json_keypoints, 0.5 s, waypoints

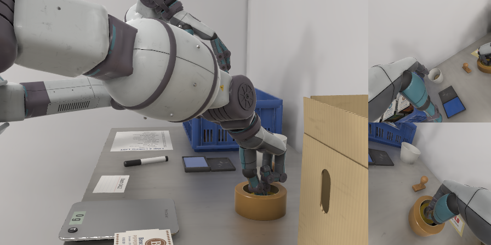R 849 -189 39, 3 1 -100, 86 51 3, 0, tips 21 51 152, 25 64 155, 8 54 88. L 753 133 278, 0 0 -100, -100 0 0, 119, tips 21 13 152, 30 -130 154, 6 -130 154. Camera 611 -990 361, 9 98 -20, 100 -9 -1
{"right": {"points": [845.2, -190.6, 158.6, 840.4, -194.1, 38.3, 857.7, -184.0, 39.0], "thumb": [21.1, 50.8, 152.4], "index": [25.0, 64.2, 154.9], "middle": [8.5, 54.3, 87.8]}, "left": {"points": [753.4, 132.7, 398.0, 683.9, 132.7, 278.0, 822.9, 132.7, 277.9], "thumb": [21.4, 13.5, 151.9], "index": [29.9, -129.6, 153.6], "middle": [5.8, -130.1, 154.5]}}

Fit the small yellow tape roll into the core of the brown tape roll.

{"right": {"points": [844.8, -191.0, 145.0, 840.1, -194.4, 24.7, 857.4, -184.3, 25.4], "thumb": [21.5, 51.7, 152.1], "index": [25.0, 62.3, 154.0], "middle": [8.5, 54.4, 87.4]}, "left": {"points": [753.4, 132.6, 398.0, 683.8, 132.6, 278.0, 822.8, 132.7, 277.9]}}
